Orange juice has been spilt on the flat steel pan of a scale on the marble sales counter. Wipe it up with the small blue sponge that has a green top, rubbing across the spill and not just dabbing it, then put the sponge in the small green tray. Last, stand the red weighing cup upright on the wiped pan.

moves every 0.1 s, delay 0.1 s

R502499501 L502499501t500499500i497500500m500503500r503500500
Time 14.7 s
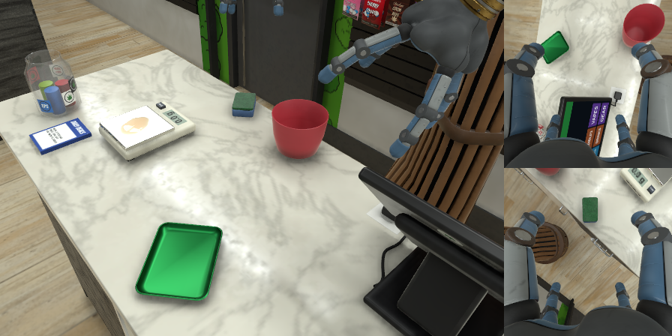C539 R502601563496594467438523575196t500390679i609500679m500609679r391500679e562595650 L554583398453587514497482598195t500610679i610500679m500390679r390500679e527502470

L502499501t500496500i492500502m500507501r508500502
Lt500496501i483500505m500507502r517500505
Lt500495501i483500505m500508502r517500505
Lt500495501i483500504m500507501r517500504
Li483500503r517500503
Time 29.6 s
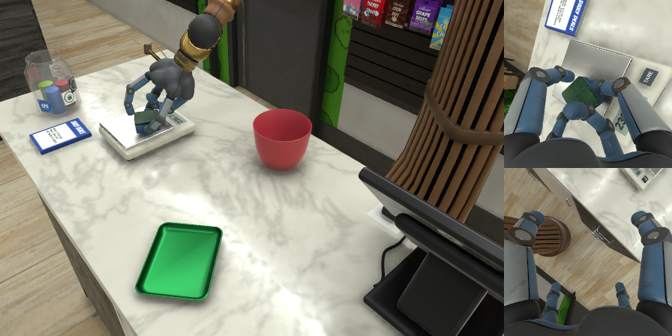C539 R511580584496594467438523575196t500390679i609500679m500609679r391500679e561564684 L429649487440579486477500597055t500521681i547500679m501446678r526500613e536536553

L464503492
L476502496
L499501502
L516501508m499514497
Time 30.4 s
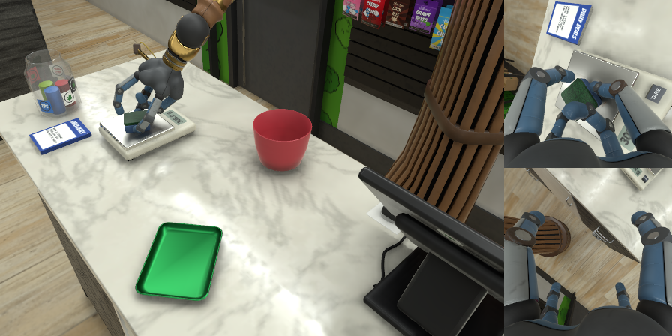C539 R511580584496594467438523575196t500390679i609500679m500609679r391500679e561564684 L424649489440579486477500597052t500517680i547500679m501445678r526500613e536536552

hold
hold
L503487496
L506475490
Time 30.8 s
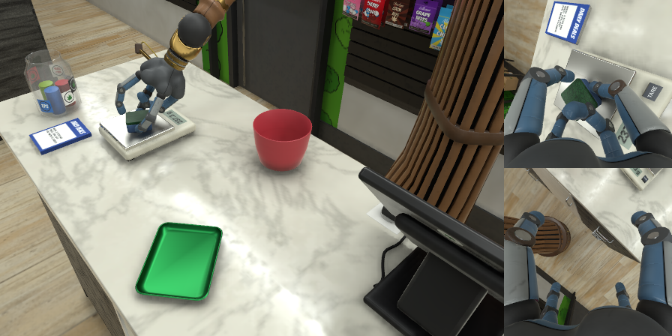C539 R510580584496594467438523575196t500390679i609500679m500609679r391500679e561564684 L424648489441579486477500597052t500516680i547500679m500445678r526500613e536535553

L511473476
L517479462m500514497e492491487
L520489452501501500500e490499481
L521497448e488506476
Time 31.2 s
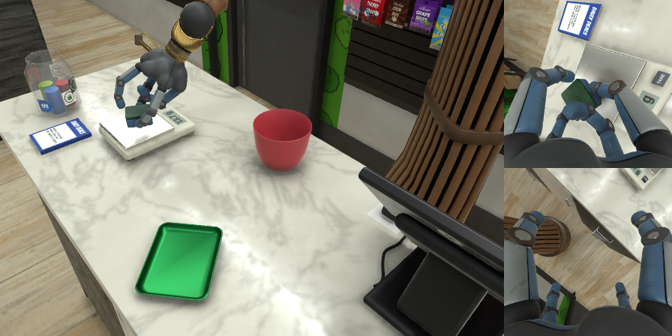C539 R510580584496594467438523575196t500390679i609500679m500609679r391500679e561565684 L429638477440579486477500597051t500515680i547500679m500445678r526500613e534530550

L521502448500502500500e488510474
L521502449500502500500e488512472
L521501449500502500500e488512470
L521500450500503500500e488511467
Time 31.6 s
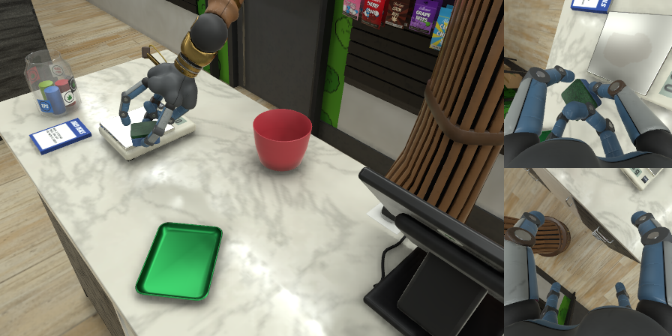C539 R510580584496594467438523575196t500390679i609500679m500609679r391500679e561565684 L438639452440579488480500598051t500515680i547500679m500445678r526500613e530534539

L522501450500503500500e488512463
L522501449500502501500e489511462
L521501449501502501500e490512459
L521501449501503500500e492512459
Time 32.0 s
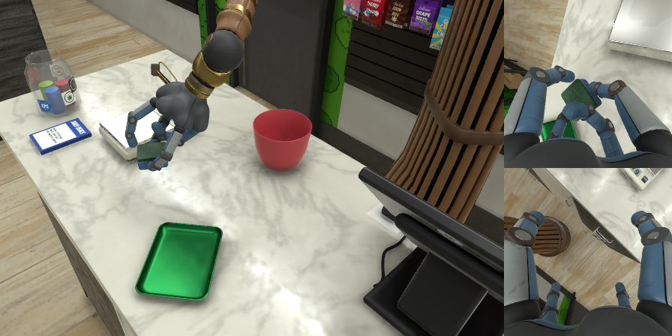C539 R510580584496594467438523575196t500390679i609500679m500609679r391500679e561565684 L446639433439579490484500599051t500515680i547500679m500445678r526500613e525538524

L521501450500503500500e493510457
L522501450500502500500e495510457
L522500450500502500500e497511456
L522501450500502500500e499511455
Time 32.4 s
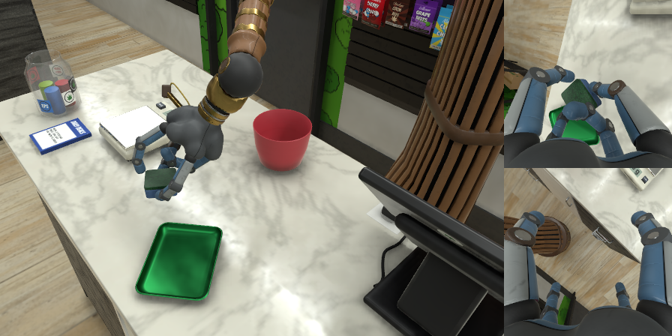C539 R510580584496594467438523575196t500390679i609500679m500609679r391500679e561564684 L456640408439579493488499599051t500515680i547500679m500445678r526500613e523542505

L521502451500502501500e501511453
L521506452500502501500e503510452
L518516459
L514526469
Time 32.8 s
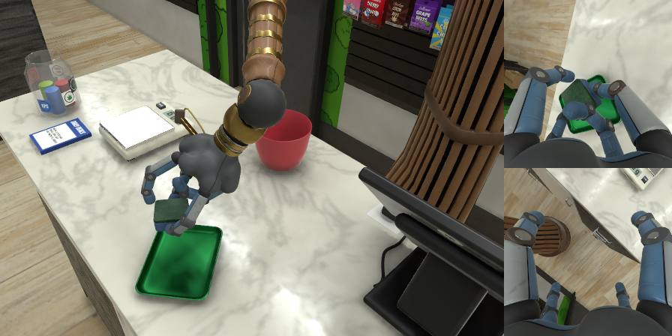C539 R510580583496594467438523575196t500390679i609500679m500609679r391500679e561565684 L464644388439579495491499600051t500515680i547500679m500445678r526500613e524547485

L509531482
L505530493e507519484
L502524500e505514491
L501516502e504513497
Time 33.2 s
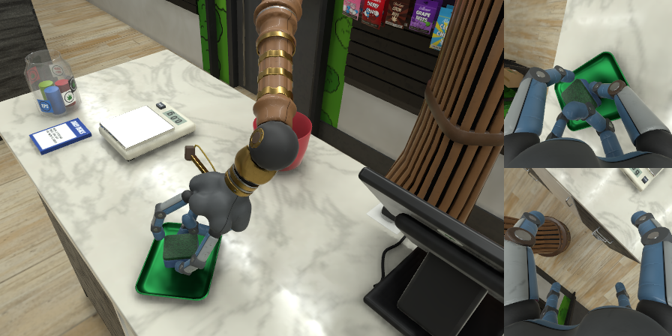C539 R510580583496594468438523575196t500390679i609500679m500609679r391500679e561565684 L466656382439579495491499600051t500515680i547500679m500445678r526500613e527555477

L502508502
hold
hold
L501501500
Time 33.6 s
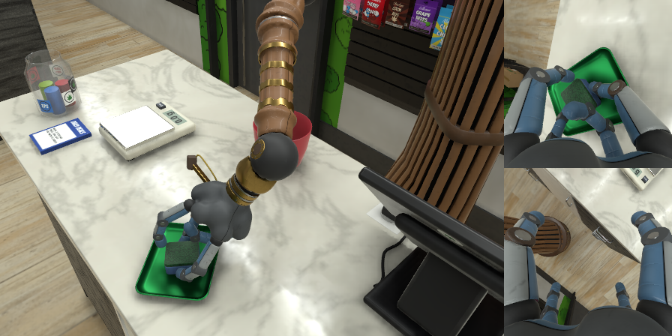C539 R510580584496594467438523575196t500390679i609500679m500609679r391500679e561565684 L466659382438579495491499600051t500515680i547500679m501445678r526500613e527557478

Lt500506499i510500500m500488500
Lt500509499m500484502
Lt500509499m500484502
Lt500510499m500484501
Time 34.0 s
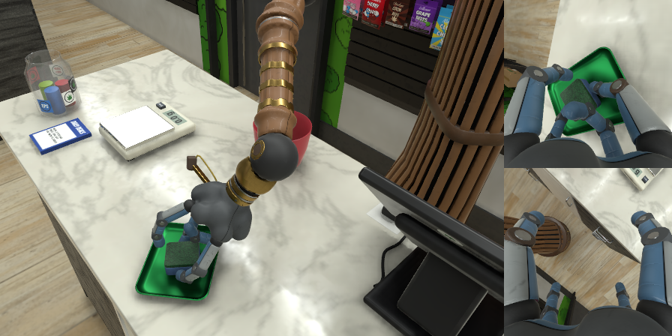C539 R510580584496594468438523575196t500390679i609500679m500609679r391500679e561565684 L466660382439579495490499600065t500520678i555500679m502435679r526500613e527557477

Lt500510498m498484500
Lt500510498m497484499
Lt500514501m495484499
Lt500518503m494485498
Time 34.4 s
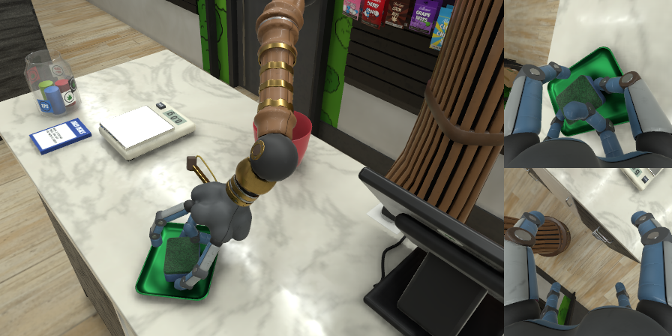C539 R510580584496594468438523575196t500390679i609500679m500609679r391500679e561565684 L466660382439579494491500600094t500532676i557500679m502418679r526500613e527557478

Lt500514503m494487497
Lt500508502
Lt500507502m499500498
Lt500507503m503508500
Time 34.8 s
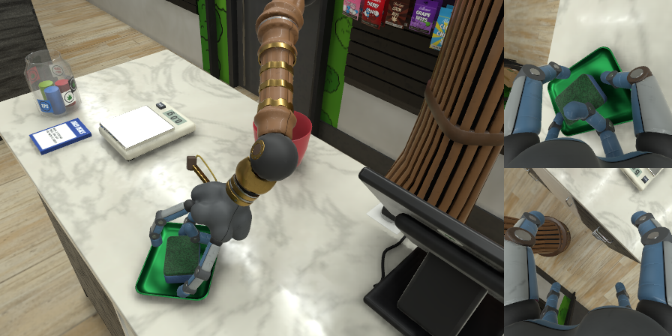C539 R510580584496594468438523575196t500390679i609500679m500609679r391500679e561565684 L466660382439579495491500600122t500546679i557500679m497405676r526500613e527557477

Lt500508503m506513501
L501497502t500506503
L501482502t500504502
L500462502t500498500m501503501e493479509
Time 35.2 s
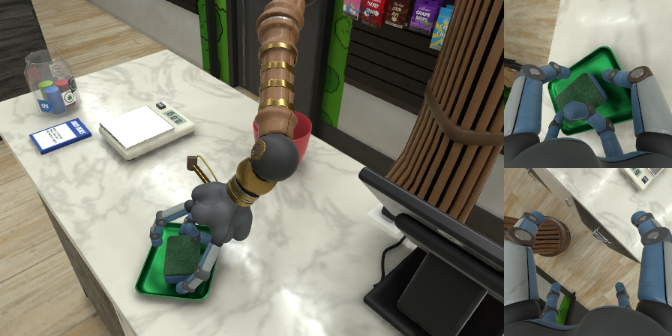C539 R510580583496595468438523575196t500390679i609500679m500609679r391500679e561565684 L466657382439579495490499600117t500553682i557500679m503417677r526500613e527556478

L501448503499501500500t500495498e491469510
L503447505499502499500t500495497
L503466504
L502487502
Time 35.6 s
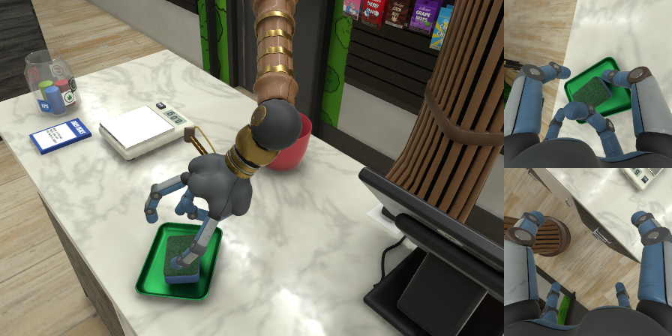C539 R510580584496594468438523575196t500390679i609500679m500609679r391500679e561564684 L466639383439579495492501600110t500548680i557500679m503418678r526500613e523544483

hold
hold
hold
hold
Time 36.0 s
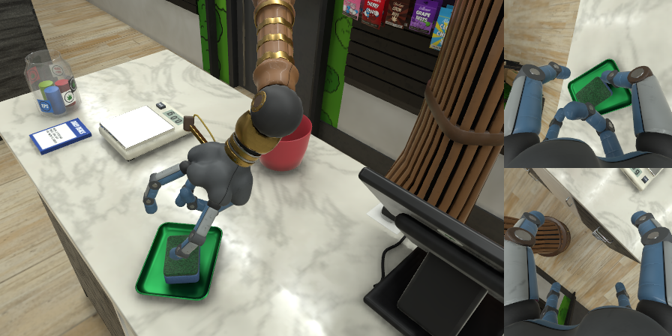C539 R510580583496595468438523575196t500390679i609500679m500609679r391500679e561565684 L466638383439579495492500600110t500548679i557500679m503419678r526500613e523544483

L501497502
L501497503
hold
hold
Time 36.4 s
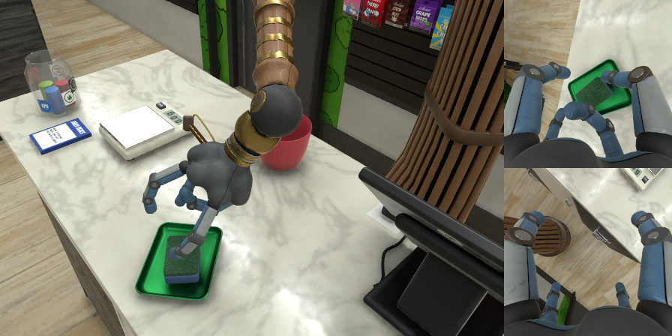C539 R510580584496594468438523575196t500390679i609500679m500609679r391500679e561565684 L466638384439579495492500600110t500548679i557500679m503419678r526500613e523544483

hold
L508478508497505500500t500507500i498500500m497526501r476500539
L515458517494510499500t500513500i504500500m497521501r422500565e495481522
L521455529493513499500t500517500i509500500m497511501r420500558
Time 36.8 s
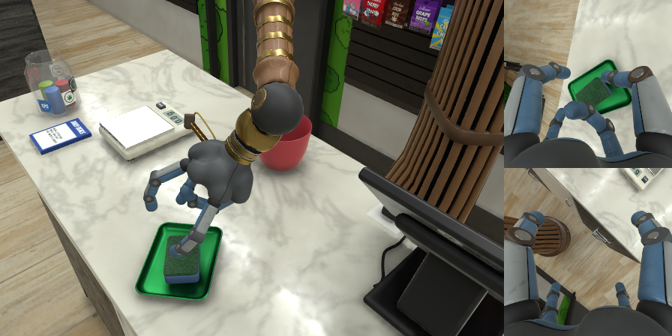C539 R510580583496595468438523575196t500390679i609500679m500609679r391500679e561564684 L468632385439579496497503600102t500551679i557500679m502429679r518500633e522540488

L526463537493514498500t500518500i515500500m499493500r428500529
L529474542493515497500t500518500i518500500m500485500r451500507e499494538
L530482544492516497500t500518500i519500500m500482500r466500502e501498538
L531488544492516497500t500518500i519500500m500482500r473500501
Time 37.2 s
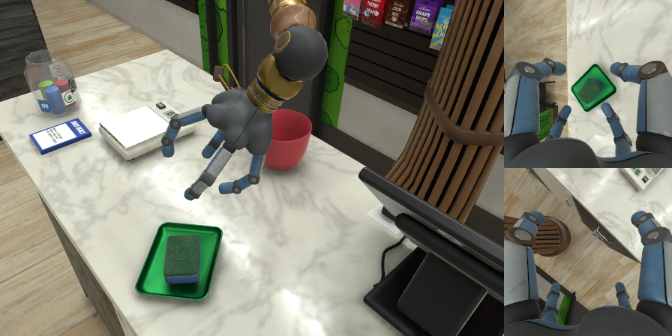C539 R510580584496594467438523575196t500390679i609500679m500609679r391500679e561565684 L481617404441581499521516596133t500577680i576500679m500424679r427500679e522536505

L531490544493516497500t500518499i518500499m500481499r478500499
L532491545493517497500t500517499i518500499m500482499r480500499e507508539
L532492546492517497500t500515500i518500500m500481500r481500500e510510541
L532495547492516497500t500515500i517500500m500483500r483500500e513513542
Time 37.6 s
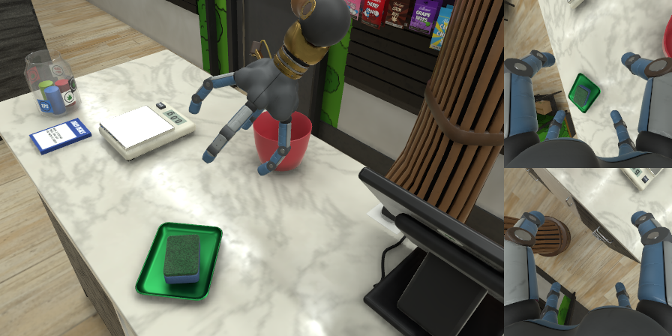C539 R510580584496595468438523575196t500390679i609500679m500609679r391500679e561564684 L493614420444583502541526587172t500596679i596500679m500404679r404500679e525540524

L533497547493516497500e514512542
L533499547494515497500t500506500e516512540
L532502546494514498500e520516542
L530504543495512498500t500501500e522516541
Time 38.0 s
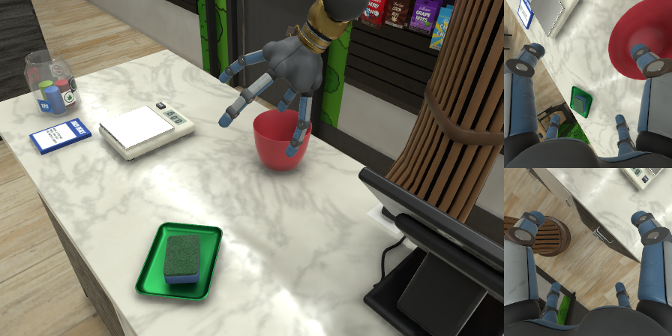C539 R510580584496594467438523575196t500390679i609500679m500609679r391500679e561564684 L507613441448585504560534572195t500609679i610500679m500390679r390500679e533546543

L529506539496509498500e522512536
L525507533499505499500e519508532
L520506526500502499500e516503525
L511504514
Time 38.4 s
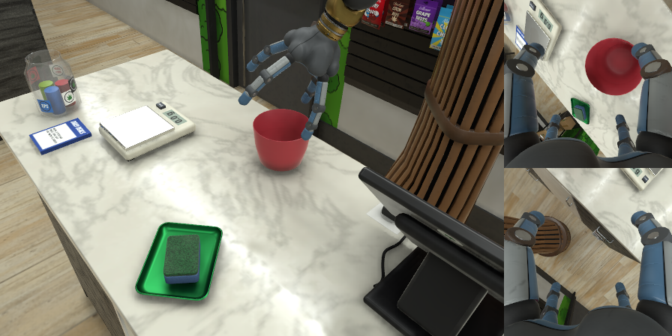C539 R510580584496594467438523575196t500390679i609500679m500609679r391500679e561564684 L518615457450586505568537563195t500610679i610500679m500390679r390500679e541550557

L504501504
hold
L501500498
hold
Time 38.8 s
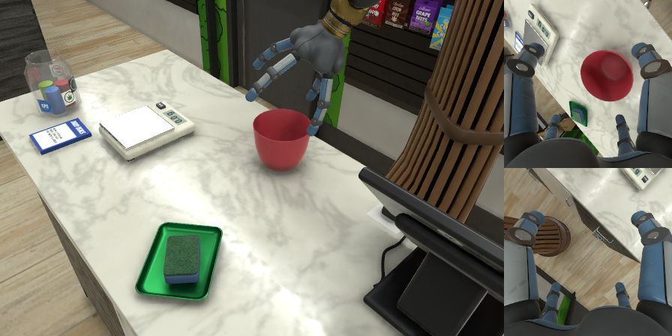C539 R510580584496594467438523575196t500390679i609500679m500609679r391500679e561565684 L519616459450587505569536563195t500610679i610500679m500390679r390500679e542549558

hold
L502500498
hold
L501501498
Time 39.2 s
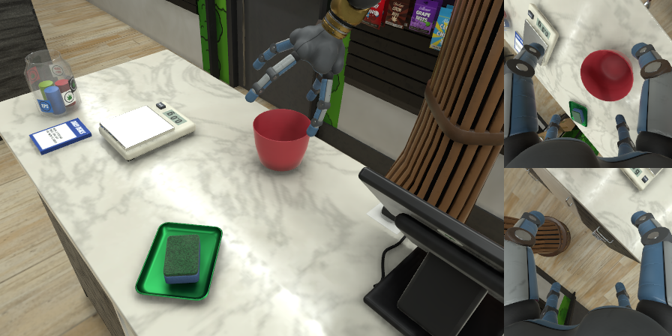C539 R510580584496594467438523575196t500390679i609500679m500609679r391500679e561565684 L520616459450587505569536563195t500610679i610500679m500390679r390500679e542550557

hold
hold
hold
L501510499
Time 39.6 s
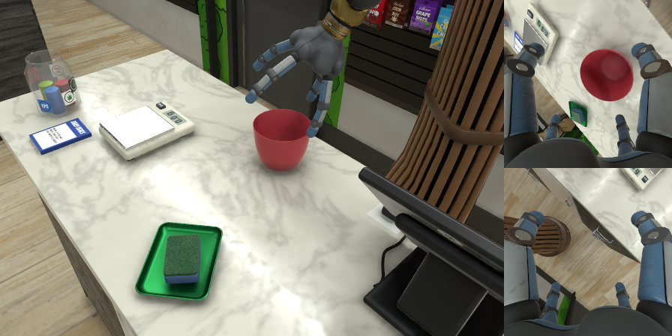C539 R510580584496594467438523575196t500390679i609500679m500609679r391500679e561565684 L519616459450587505569536563195t500610679i610500679m500390679r390500679e542550557

L501522499
L501531500e504513499
L501534500501500500500
L501535499
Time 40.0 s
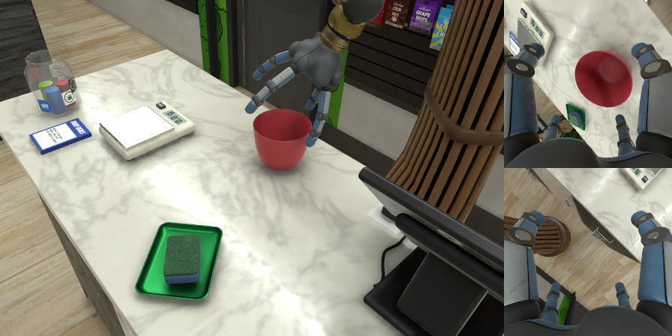C539 R510580584496594467438523575196t500390679i609500679m500609679r391500679e561565684 L519627459450587506569536563195t500610679i610500679m500390679r390500679e543556557

L501535499
L502531499e505514499
L502526500e503509499
L501521500e503508499
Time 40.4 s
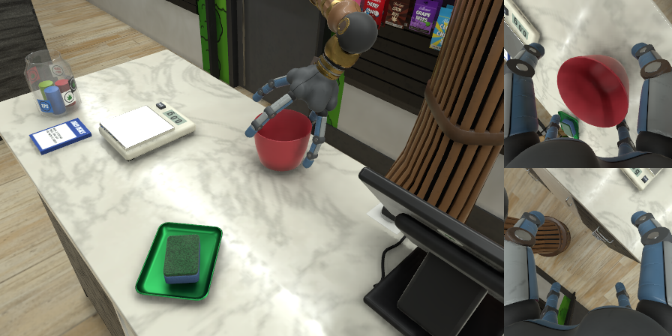C539 R510580584496594467438523575196t500390679i609500679m500609679r391500679e561564684 L519641459450586506569535563195t500610679i610500679m500390679r390500679e545562556

L501516499e503508500
L501508499e502504500
Le501501500
hold
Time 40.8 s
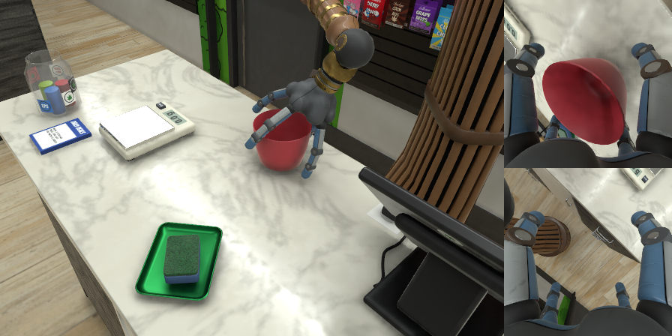C539 R510580584496594467438523575196t500390679i609500679m500609679r391500679e561564684 L519647459450587506569535563195t500610679i610500679m500390679r390500679e545564555

L502500499
Lt500497500i497500500m500503500r503500500
Lt500491500i492500500m500509500r509500500
Lt500488500i488500500m500512500r512500500
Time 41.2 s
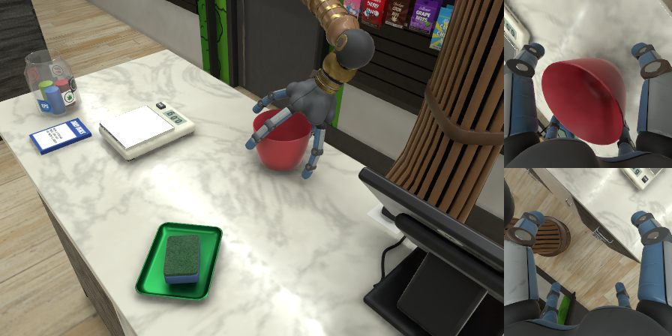C539 R510580584496594467438523575196t500390679i609500679m500609679r391500679e561564684 L519647459450587506569535563195t500608679i608500679m500392679r392500679e545565555

Lt500490500i489500500m500511500r511500500
Lt500493500i489500500m500511500r511500500
Lt500495500i489500500m500511500r511500500
Lt500495500i489500500m500511500r511500500
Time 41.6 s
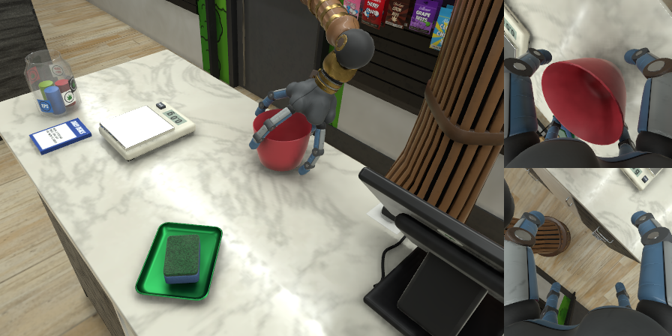C539 R510580584496594467438523575196t500390679i609500679m500609679r391500679e561564684 L519647459450587506569535563166t500594679i592500679m500409679r408500679e545565555

Lt500494500i489500500m500511500r511500500
Lt500493500i489500500m500511500r511500500
Lt500492500i489500500m500511500r511500500
Lt500491500i489500500m500511500r511500500
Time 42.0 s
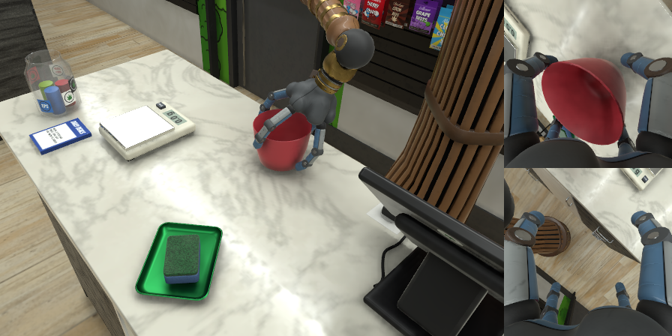C539 R510580584496594467438523575196t500390679i609500679m500609679r391500679e561564684 L519647459450587506569535563145t500586679i579500679m500421679r422500679e545565555

Lt500491500i490500500m500510500r510500500
Lt500491500i501500500m500498500r499500500
Lt500491500i502499500
Lt500503500i499499500m500501500r501499500
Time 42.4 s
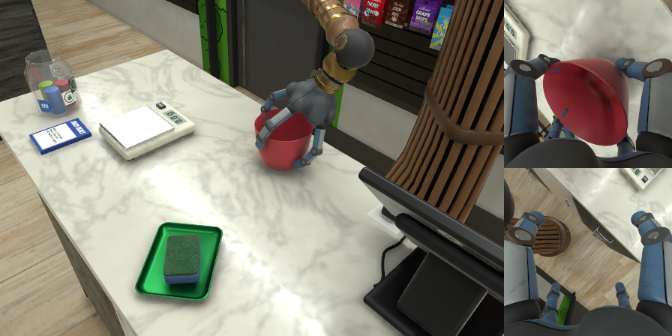C539 R510580584496594467438523575196t500390679i609500679m500609679r391500679e561564684 L519647459450587506569535563134t500576679i577501679m500423679r423500679e546565555

Lt500500499i490499499m500513499r511500499
Lt500495499i482500498m500522498r518500498
Lt500487499i477499498m500523498r522500498
hold
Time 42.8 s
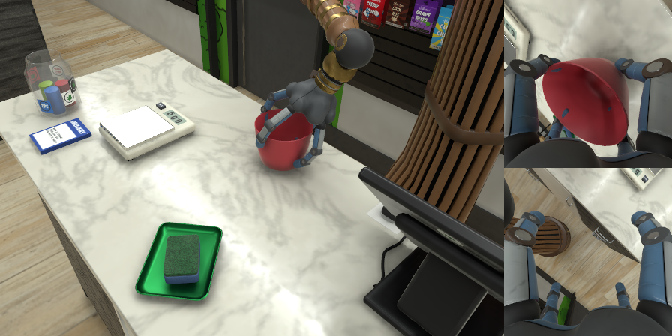C539 R510580584496594467438523575196t500390679i609500679m500609679r391500679e561564684 L519647459450587506569535563130t500577679i575502678m500427679r426501679e546565555

L501499500
L501497500i480498498m501519498
L501488499
L501478499
